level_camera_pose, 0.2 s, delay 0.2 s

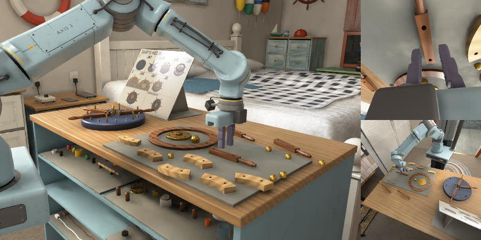R 135 278 839, -1 100 -1, -72 -1 -69, 26. Base. Camera 332, 0 25 97, 100 -1 0
R534570460499600499428499431026 B500500500

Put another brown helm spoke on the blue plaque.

R534571460500600499428499431026
